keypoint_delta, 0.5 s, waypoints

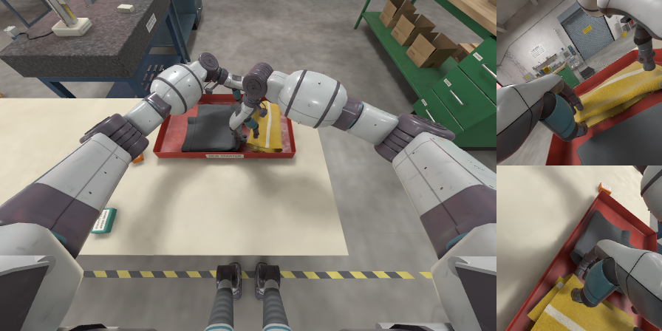R 5 579 449, 36 93 0, -93 36 0, 30, tips 21 32 153, 30 83 155, 6 83 155. L 14 579 649, 35 94 0, -94 35 1, 30, tips 22 -32 153, 30 -83 155, 6 -83 155. Base. Head 0 62. Camera 631, 0 88 47, 100 0 0

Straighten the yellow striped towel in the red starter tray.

R479418499457524502443504502t500500500i500500500m500501500 L478417501453503499449525500t500500500i499500500m500500500 B500500500 E499500
